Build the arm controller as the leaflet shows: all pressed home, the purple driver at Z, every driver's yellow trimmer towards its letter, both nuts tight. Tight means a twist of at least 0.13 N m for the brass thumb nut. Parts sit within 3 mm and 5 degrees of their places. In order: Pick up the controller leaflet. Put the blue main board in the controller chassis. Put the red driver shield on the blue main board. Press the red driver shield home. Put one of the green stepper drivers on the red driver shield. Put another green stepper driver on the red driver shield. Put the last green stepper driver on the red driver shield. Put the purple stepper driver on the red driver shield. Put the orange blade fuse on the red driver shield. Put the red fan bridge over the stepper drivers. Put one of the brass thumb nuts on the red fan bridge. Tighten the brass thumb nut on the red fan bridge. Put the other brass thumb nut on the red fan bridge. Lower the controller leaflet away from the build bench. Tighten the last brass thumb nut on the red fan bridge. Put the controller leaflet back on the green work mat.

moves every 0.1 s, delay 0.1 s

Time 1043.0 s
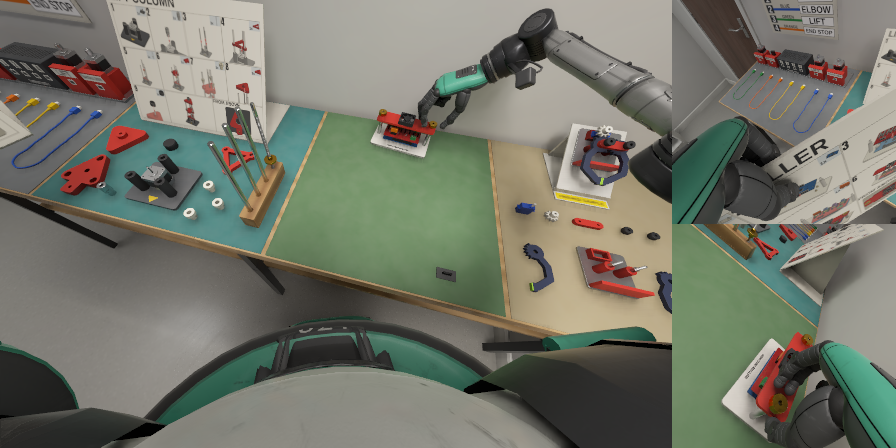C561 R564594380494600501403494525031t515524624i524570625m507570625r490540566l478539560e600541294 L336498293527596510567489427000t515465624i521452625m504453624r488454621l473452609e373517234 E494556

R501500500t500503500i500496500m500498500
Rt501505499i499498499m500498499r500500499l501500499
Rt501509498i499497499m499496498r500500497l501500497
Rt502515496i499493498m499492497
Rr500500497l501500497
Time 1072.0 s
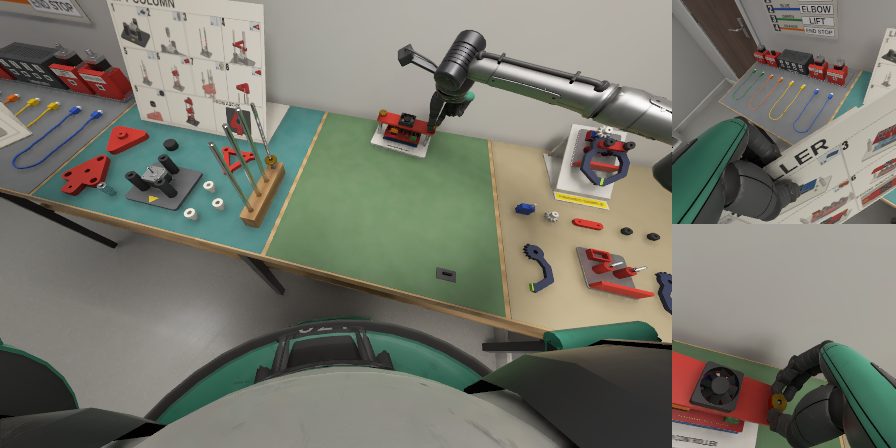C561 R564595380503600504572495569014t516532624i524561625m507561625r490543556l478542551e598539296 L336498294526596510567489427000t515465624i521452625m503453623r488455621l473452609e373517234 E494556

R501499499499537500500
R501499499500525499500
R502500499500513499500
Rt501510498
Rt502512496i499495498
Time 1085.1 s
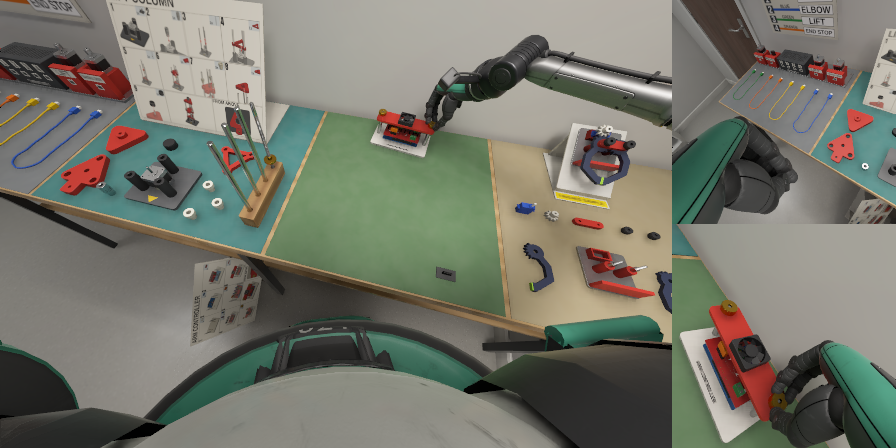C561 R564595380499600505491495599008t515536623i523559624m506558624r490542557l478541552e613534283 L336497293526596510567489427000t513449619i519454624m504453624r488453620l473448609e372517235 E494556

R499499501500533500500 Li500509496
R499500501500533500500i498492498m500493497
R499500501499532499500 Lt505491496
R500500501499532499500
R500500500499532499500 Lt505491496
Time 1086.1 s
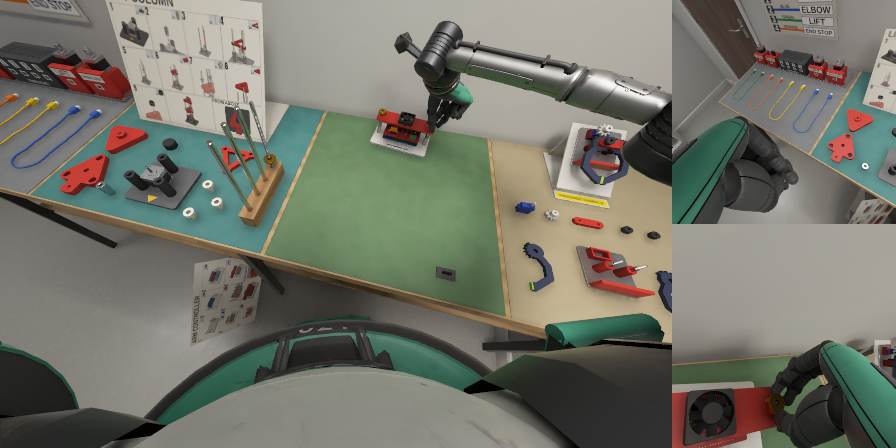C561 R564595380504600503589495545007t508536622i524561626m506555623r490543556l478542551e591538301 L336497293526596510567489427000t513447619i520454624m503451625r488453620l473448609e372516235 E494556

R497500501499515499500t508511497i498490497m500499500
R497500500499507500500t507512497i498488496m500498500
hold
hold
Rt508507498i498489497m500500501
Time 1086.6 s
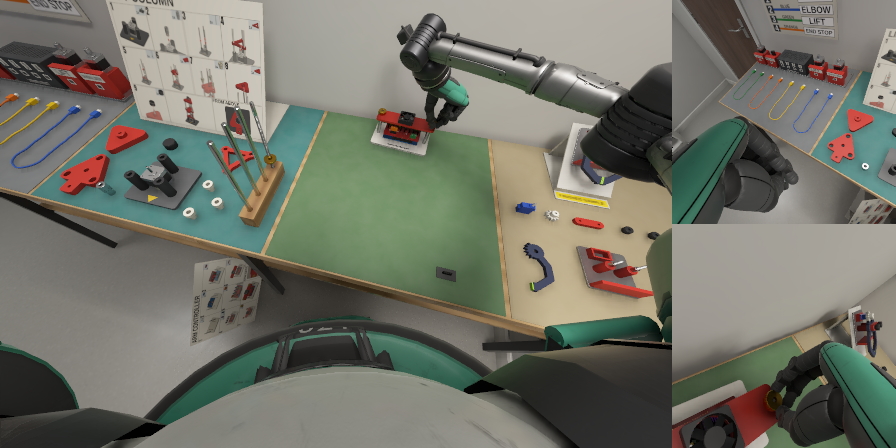C561 R565595380505600502596495527003t508540622i524562626m506553623r490543556l478542551e587539303 L336497293526596510567489427000t513447619i520454624m503451625r488453620l473448609e372516235 E494556

R500500500500500500500t507503500i499491498m500502501
hold
R499500500m500501500
hold
Rt506505499i498493498
Rt502502500i499497499
Rt500499500i500501500
Ri500501500m500502500
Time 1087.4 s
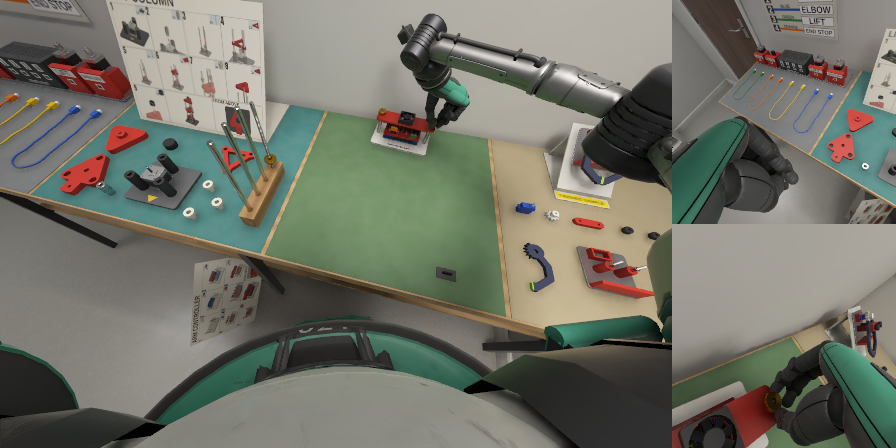C561 R565595380505600503596494526007t508537623i525563627m506554623r490543556l478542551e588539303 L336497293526596510567489427000t513447619i520454624m503451625r488453620l473448609e373516235 E494556

Rt501498500i500502500m500503500
Rt501498500i500502500m500503500
Rt501495500i500504499m500505500
Rt503489501i499508499m500511501r500499502l500500503
Rt505491501i499506499m500511501r500498506l500498505
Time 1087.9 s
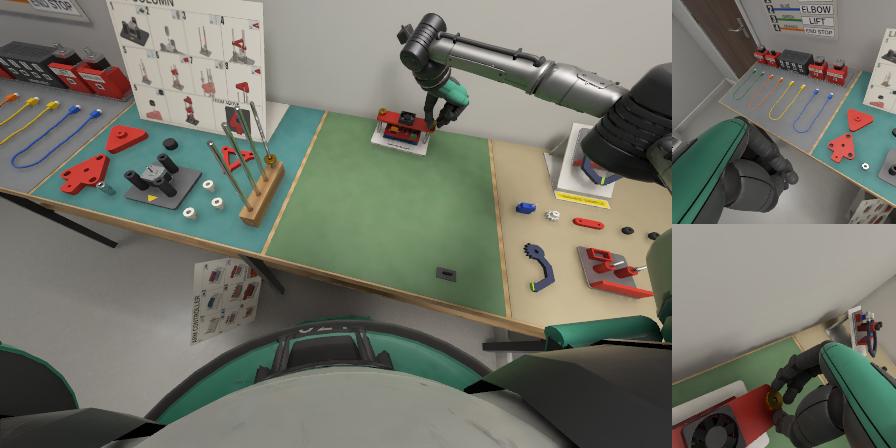C561 R565595380505600502596495527020t509530623i525568626m506562624r490542556l478542552e588539303 L336497293526596510567489427000t513447619i520454624m503451625r488453620l473448609e373516235 E494556

Rt505494501i499502500m500508502r500499504l501497504
R500500500i500499500m500503501r500499506l501498505
Rr500499505l501499504 Lt505497498r500497501
R500500500500499500500t501499500 Lt505501500
R499499500500492500500r500500502
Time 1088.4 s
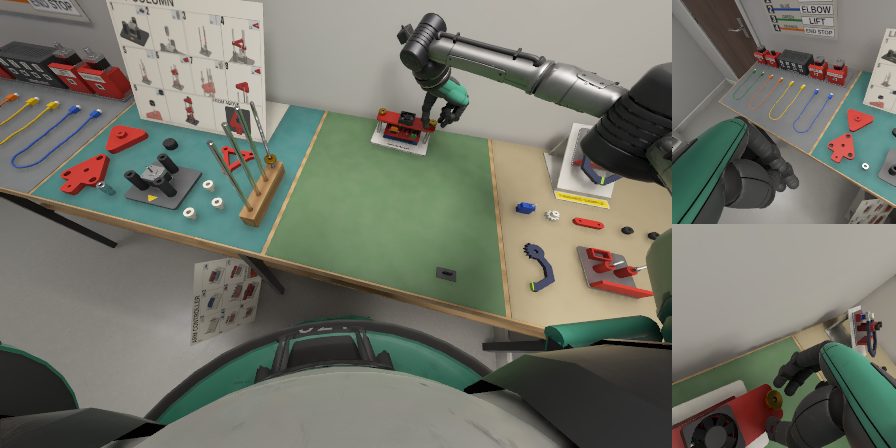C561 R564595380505600502596495527031t514524624i524570626m506570625r490540565l478539559e588539303 L336497293527596510567489427000t512439614i520460621m503454622r488455619l473448609e373516235 E494556

R498497500499482500500
R499495500500470500500 Lt504501501i500502499
R501495500500460501500
R501497499500455501500e537492473
R501498499500454500500
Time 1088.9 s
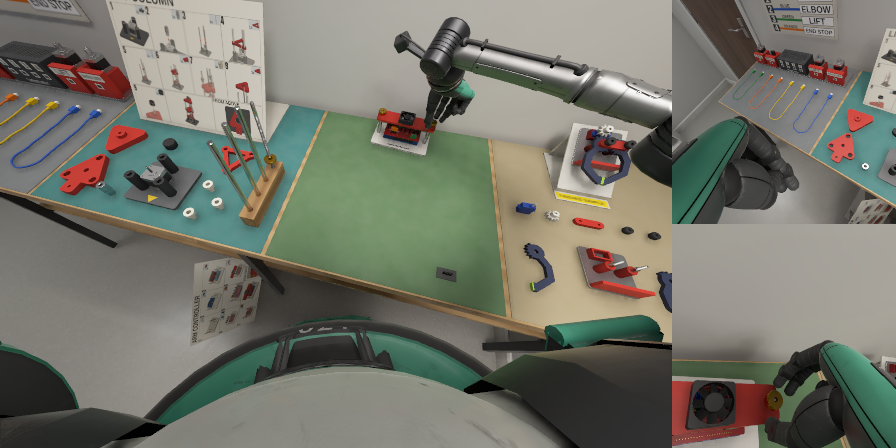C561 R564593380503600503565495576031t514524624i524570626m506570625r490540566l478539559e602536294 L336497293527596510567489427000t513440615i520461621m504455623r488452620l473448609e373516235 E494556

R500499499500454500500
R500500499500455501500
R501501499500455501500
R501502500500456501500
R501503501501466502500e507497491
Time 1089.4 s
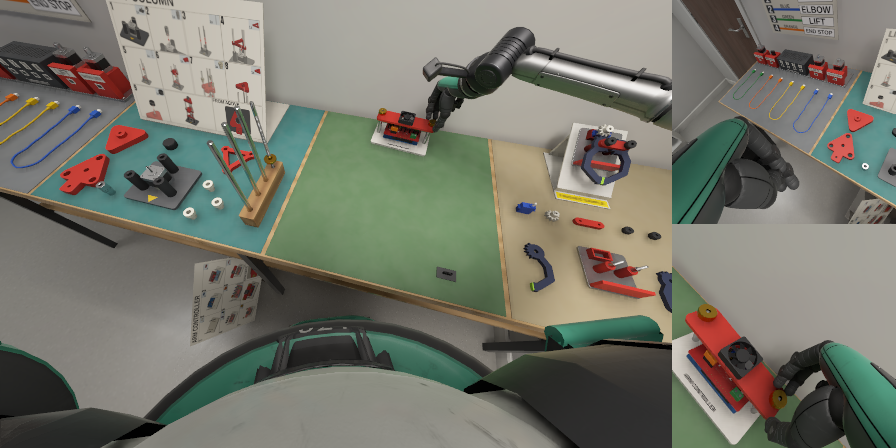C561 R564594379501600504486497599031t515524624i524570626m506570625r490540566l479539559e613535282 L336497293527596510567489427000t513439614i520460621m503454623r488452620l473448609e373516235 E494556

R501504501501480502500
R501502500501490501500
hold
hold
hold
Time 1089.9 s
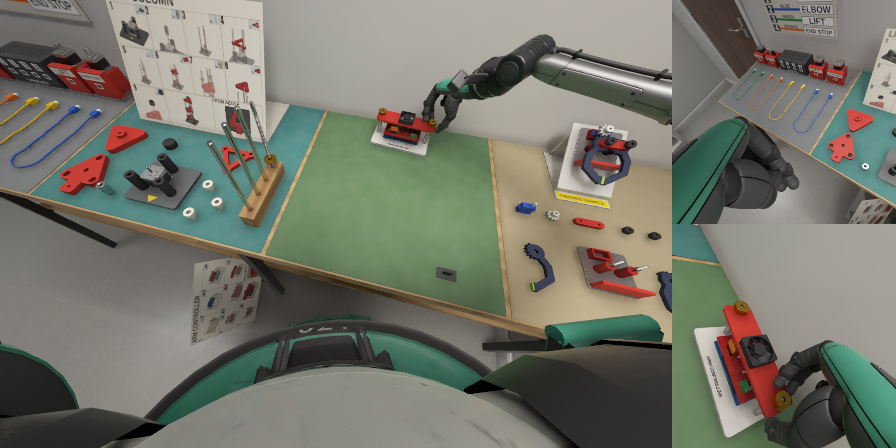C561 R564595379498600505466495594031t515524624i524570626m506570625r490540566l479539559e614535281 L336497293526596510567489427000t513439614i520460621m503454623r488452620l473448609e373516235 E494556

R500498500t500496500i500503500m500504500
R500495500i500504500m500505500
R500488500
R500483500m500501500
R500485500
R500491500
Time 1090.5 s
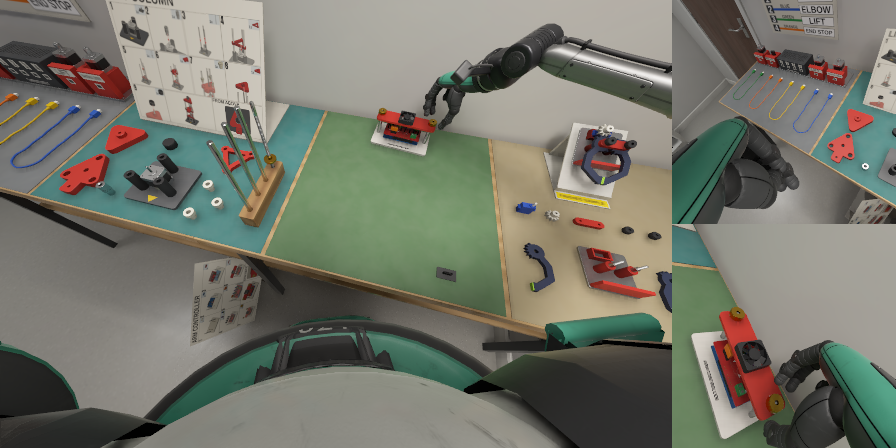C561 R564589380498600505467495594039t514520624i524574626m506575625r490540566l479539559e614533281 L336497293526596510567489427000t513439614i520460621m503454623r488452620l473448609e373516235 E494556

R500496500
R500498500
hold
hold
R501504503
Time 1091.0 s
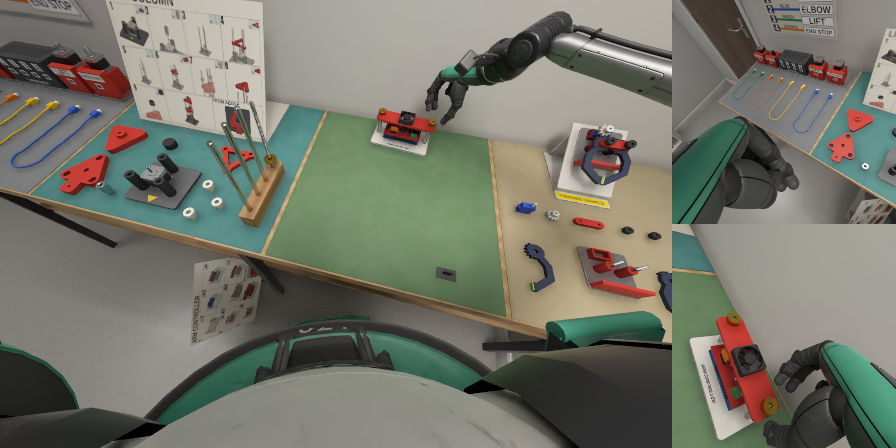C561 R564588380498600505467495594039t514520624i524574626m506574625r490540566l479539559e614533281 L336497293526596510567489427000t513439614i520460621m503454623r488452620l473448609e373516235 E494556

R501507505
R501506504
hold
hold
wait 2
R499502500
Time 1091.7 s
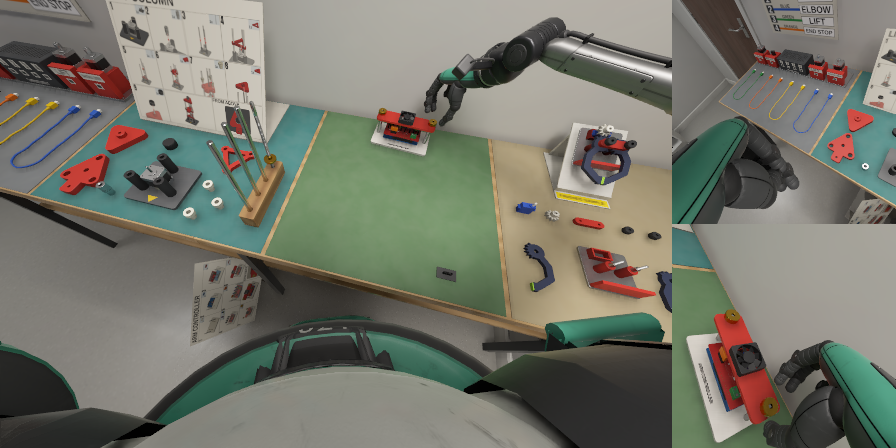C561 R564590381498600505467495594039t514520624i524574626m506574625r490540566l479539559e613534282 L336497293526596510567489427000t513439614i520460621m503454623r488452620l473448609e373516235 E494556

R499504500
R500508500
R501510501
R500508500
R500505499
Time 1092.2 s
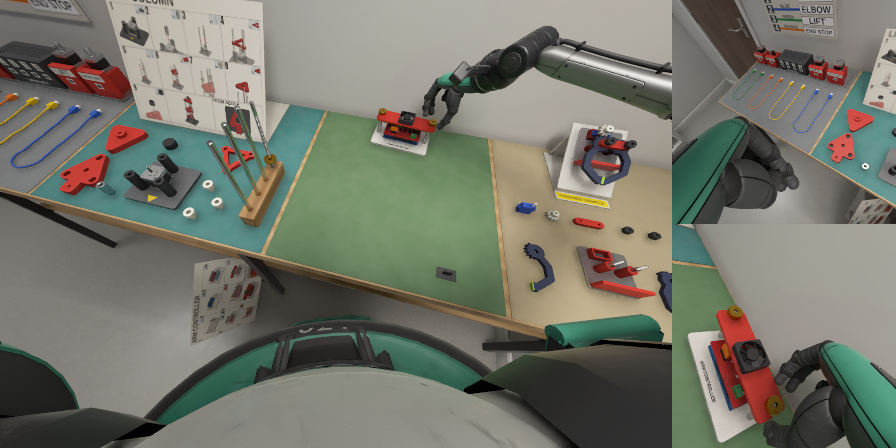C561 R564593381498600505466495594039t514520624i524574626m506574625r490540566l479539559e613535282 L336497293526596510567489427000t513439614i520460621m503454623r488452620l473448609e373516235 E494556

hold
hold
hold
R500500500t501505500i500493500m500494500
R500500499t501511500i500487500m500489500
Rt500511500i500486500m500488500
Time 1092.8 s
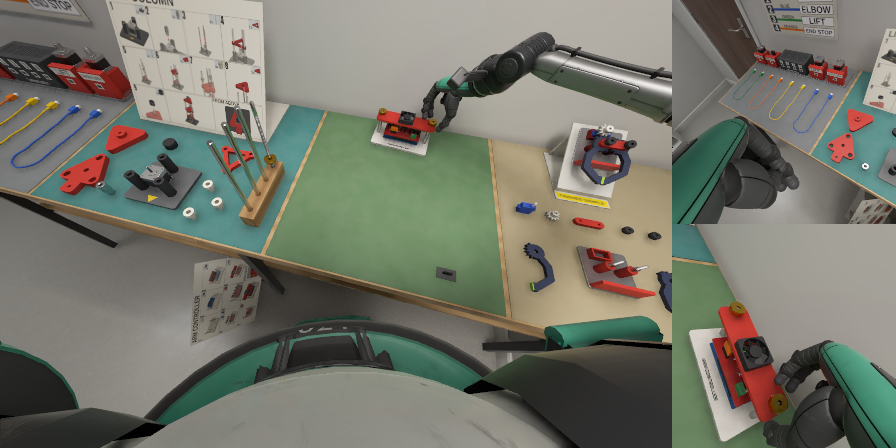C561 R564594381498600505467495594033t515523624i524570626m506571625r490540566l479539559e613535282 L336497293526596510567489427000t513439614i520460621m503454623r488452620l473448609e373516235 E494556

Rt500510500i499493499
Rt500503500i499497499m500495500
R500500500500501500500i499495499m500497499
R500500500500507500500t501510497i499491498m500494497r500500498l500500498
R500500499500515500500t502520493i498487496m500490495r500500497l501500497
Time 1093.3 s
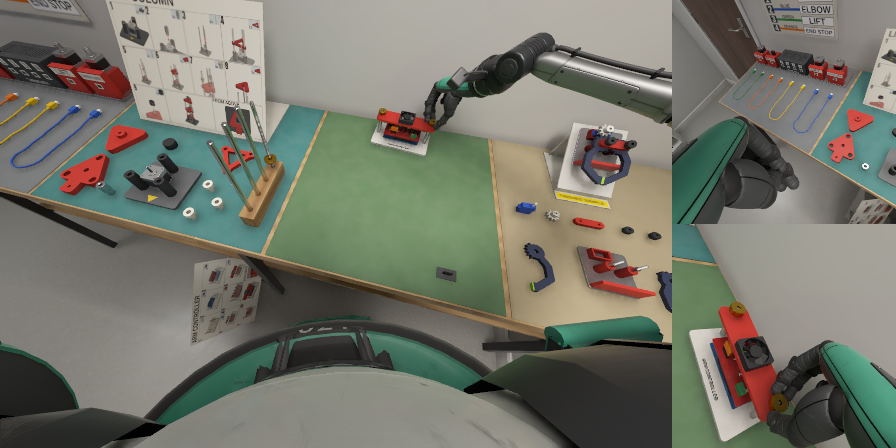C561 R564594381498600505468495595016t515530625i524561626m506562626r490540566l478539559e613535282 L336497293526596510567489427000t513439614i520460621m503454623r488452620l473448609e373516235 E494556

R500500499500518500500t503523491i498487495m500489495r500500497
R500500500500518500500t504523491i497486495m499487494r500500497l501501497
R500500500500518500500m499486494r500500497
R500500500500517500500i497488496r500500497l500500498e496497505
R501500500500516499500r500501497l500500498
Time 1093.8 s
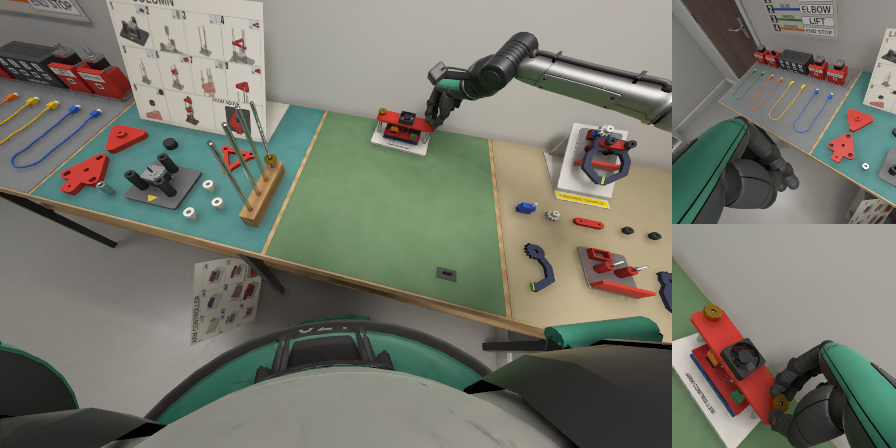C561 R564595381499600505501495600012t514533624i524558625m506562625r490540561l479540555e612535284 L336497293527596510567489427000t513439614i520460621m503454623r488452620l473448609e373516235 E494556

R501500500500516499500
R502500500500516500500t506522492r500501497l500501498
R502500500500515500500
R502500500499514500500
R502500499499513500500t510522492m499485493r500501499l500501499
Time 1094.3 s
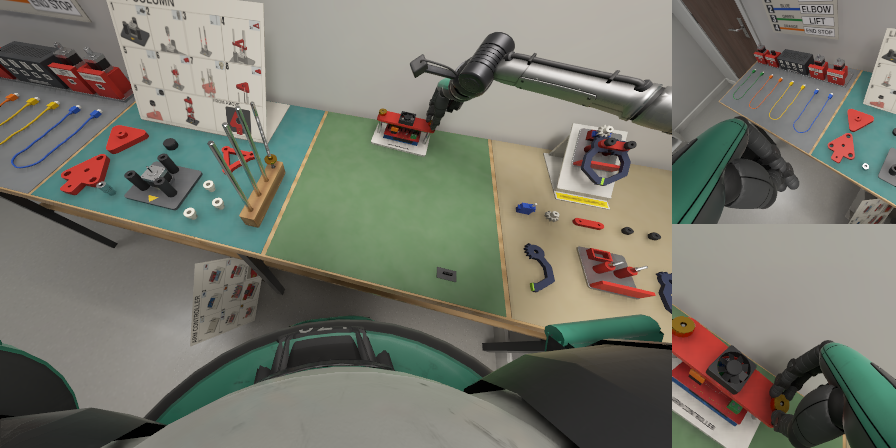C561 R564595381501600506528494596012t510533623i524557625m507563626r490541557l478541552e608536288 L336498293527596510567489427000t513439614i520460621m503454623r488452620l473448609e373517234 E494556

R502500499500508500500
R501500499500503499500
Rt511522492r499501499
hold
Rt509517495i498491497m499489496r500501500
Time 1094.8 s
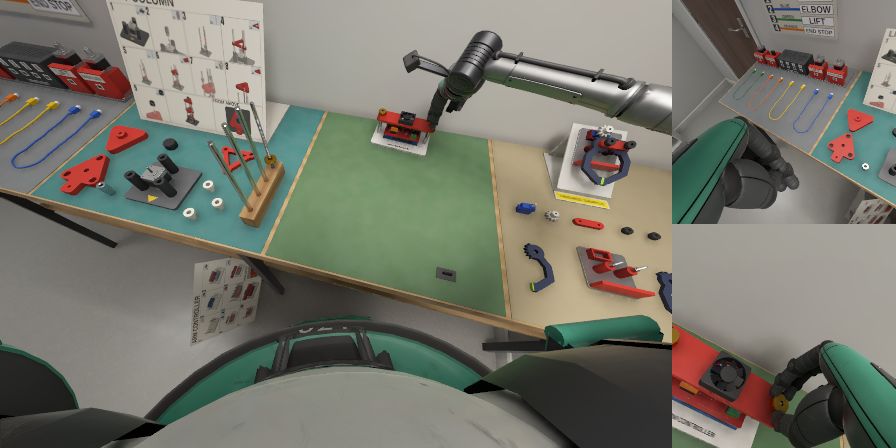C561 R564595381502600505538494592012t511533624i524558626m507562626r490542556l478542551e607536289 L336498293527596510567489427000t513439614i520460621m503454623r488452620l473448609e373517234 E494556

Rt503506499i499497499m500496499r501500500
Rt499500500i500501500m500501500
Rt500499500r500499500
Rt500499500i500501500m500502500
Rt501498500i499502500m500502500
Rt501494499i500506499m500505499r500500502l500499501
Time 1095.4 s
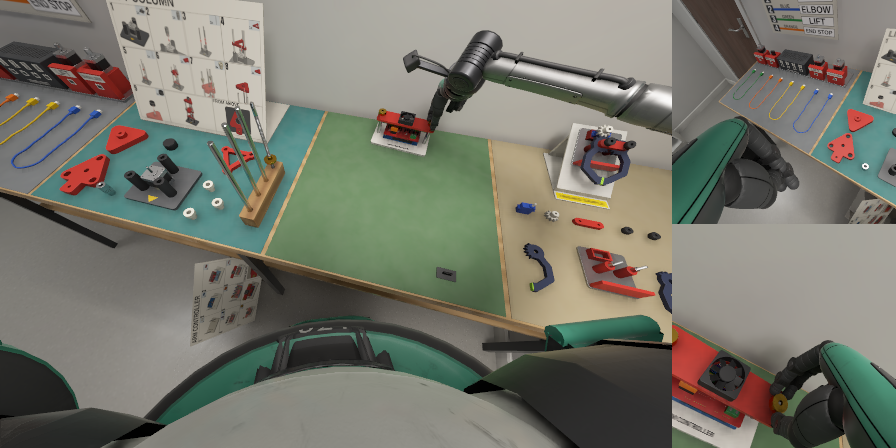C561 R564595381502600505538494592017t510531624i525561626m507565626r490542556l478542551e607536289 L336497293527596510567489427000t513439614i520460621m503454623r488452620l473448609e373517234 E494556

Rt503489500i500514499m500510499r500498503
Rt503486500i499520498m500514499r500499505l501498505
R500500500t503489501i499514500m500510500l501499504
Ri499506500r500500503
Rr500500502l500500502
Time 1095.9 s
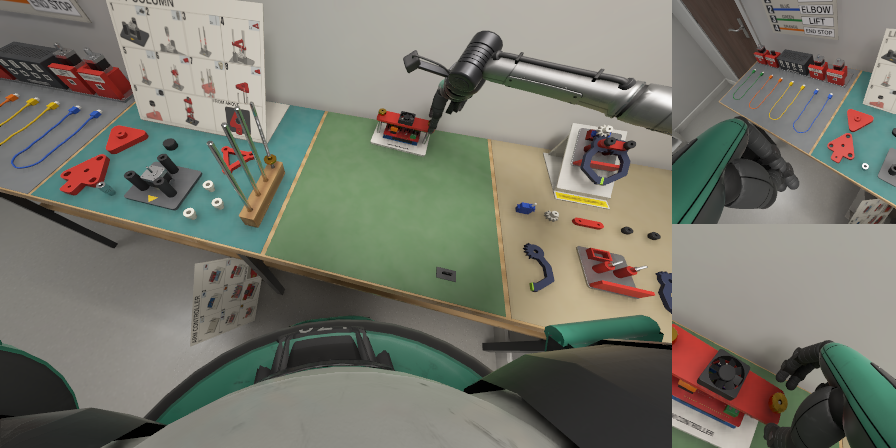C561 R564595381502600505538494592050t514515624i524581625m507579625r490540562l479540556e607536289 L336497293526596510567489427000t513439614i520460621m503454623r488452620l473448609e373517234 E494556

Ri500499500r500500502
Rr500500502l500500502
Rr500500502l500500502
Rr500500502
R500499500
R500496500l501500501
R501493500
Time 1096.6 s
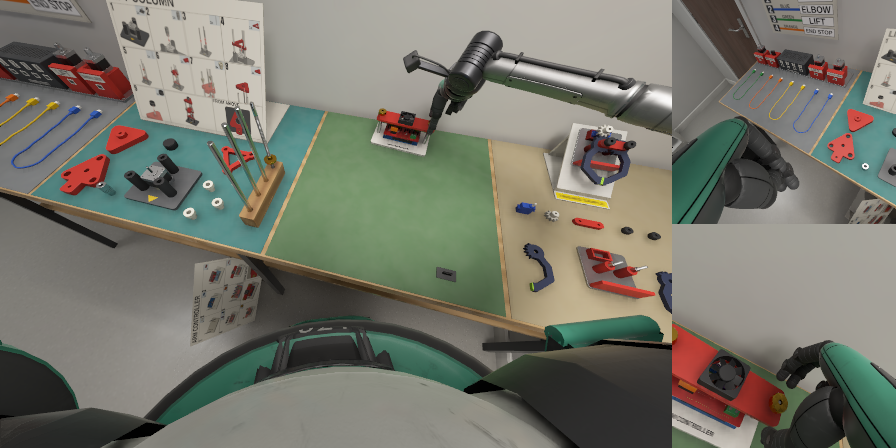C561 R564594381502600505538494592051t515514624i524580625m507580625r490540566l479539559e607536289 L336497293526596510567489427000t513439614i520460621m503454623r488452620l473448609e373517234 E494556

R501490500
R501486499500499500500
R507473492499494501500
R514462484499489501500
R522459474499488500500
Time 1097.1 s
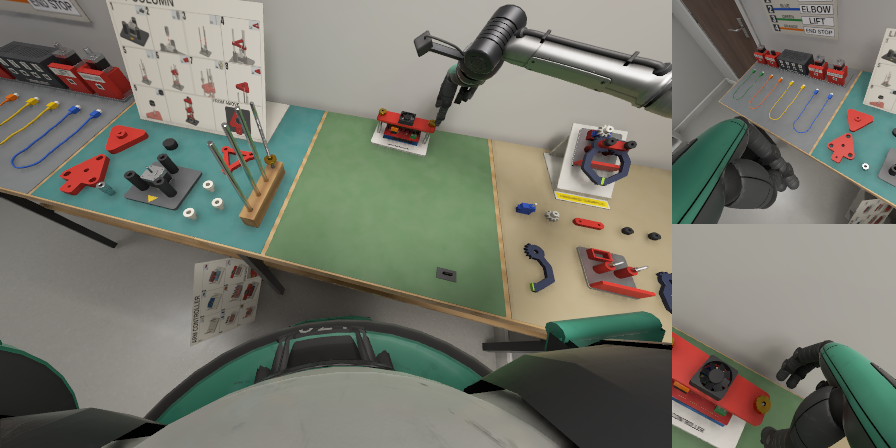C561 R567583378501600504530495595051t515514624i524580625m507580625r490540566l479539559e612533283 L336498293527596510567489427000t513439614i520460621m503454623r488452620l473448609e373516234 E494556

R527461466499488500500
R530464462499488501500
R532466462498488501500
R532466462498487500500
R532466462498486500500
